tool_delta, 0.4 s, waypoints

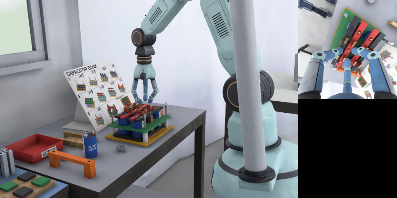R -23 333 1224, -1 100 1, -84 -1 54, 27, tips 0 -22 146, 18 11 146, -19 11 146. Base. Camera 493, -1 26 97, 100 2 0

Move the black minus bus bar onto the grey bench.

R522487500501501495501t500499500i501501500m500501500 B500500500
